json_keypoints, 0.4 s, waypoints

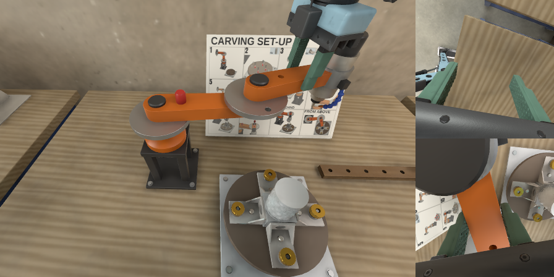R 527 -178 277, 0 0 -100, -96 -29 0, 43. L 267 484 206, 0 0 -100, 100 6 0, 72. Base. Head 0 50. Camera 210 0 468, 64 0 -77, 0 -100 0
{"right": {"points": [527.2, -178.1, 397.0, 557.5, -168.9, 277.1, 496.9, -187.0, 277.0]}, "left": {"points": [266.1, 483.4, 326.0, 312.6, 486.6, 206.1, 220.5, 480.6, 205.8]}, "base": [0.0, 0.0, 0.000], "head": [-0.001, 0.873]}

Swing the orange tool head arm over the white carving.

{"right": {"points": [501.6, -181.2, 398.0, 527.3, -181.4, 277.8, 474.1, -180.7, 278.2]}, "left": {"points": [266.3, 483.3, 326.0, 312.7, 486.5, 206.1, 220.6, 480.5, 205.8]}, "base": [0.0, -0.1, 0.000], "head": [0.001, 0.873]}
